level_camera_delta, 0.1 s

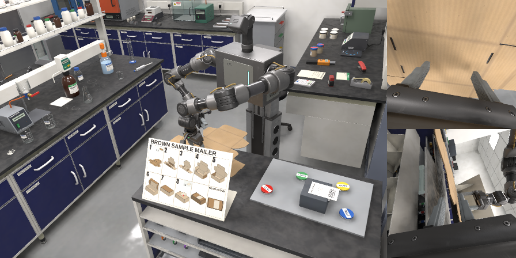R -22 1104 1742, 35 0 -94, 0 -100 0, 27. L -75 1065 1459, 18 97 16, -68 0 73, 88. Base. Camera 1995, -5 54 84, 100 9 0

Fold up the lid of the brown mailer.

R506499483500500500496 L500500500
